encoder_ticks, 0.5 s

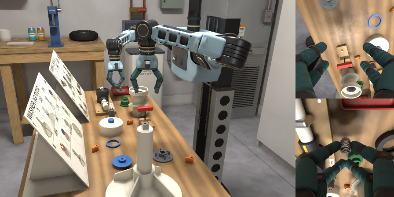R joints 90 61 -94 120 -86 76 58, 412 -171 90, 0 21 -98, -100 0 0, 13, tips 18 -13 130, 19 16 131, -19 7 130, -19 -4 131. L joints 144 75 -125 123 -69 98 31, 370 299 229, 0 0 -100, 97 -25 0, 59, tips 19 38 131, 19 -38 131, -19 -38 131, -19 38 131. Torso joints 622. Base. Camera 636 1230 568, -26 -89 -37, -96 27 2
3070,2743,976,3409,1071,2910,2704,13,18,-13,130,19,16,131,-19,7,130,-19,-4,131,3688,2898,628,3445,1259,3164,2397,59,19,38,131,19,-38,131,-19,-38,131,-19,38,131,622,0,0,2048

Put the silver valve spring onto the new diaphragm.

3115,2608,1024,3277,1132,2975,2712,0,18,-4,127,19,2,126,-19,-6,124,-19,9,123,3688,2899,628,3445,1259,3164,2397,60,19,37,131,19,-37,131,-19,-37,131,-19,37,131,622,0,0,2048
